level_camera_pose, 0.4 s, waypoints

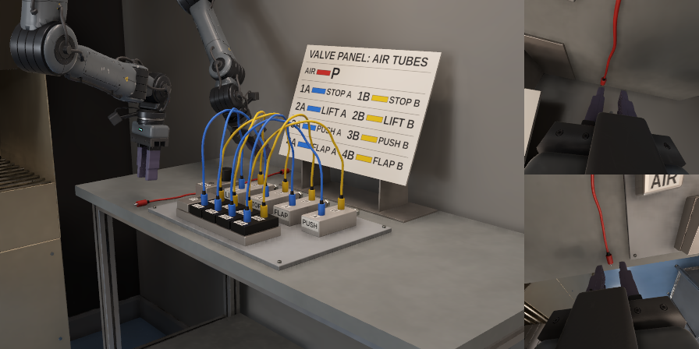R -281 392 1517, -10 99 -8, 64 0 -77, 28. L -4 398 1774, 44 78 44, -70 0 71, 28. Base. Camera 472, 0 25 97, 100 1 0
R430598629490599492564500423028 L499599694544578544430500571028 B500500500

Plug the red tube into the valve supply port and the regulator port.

R430604632472594478563500422028 L507603696562560550437500578028
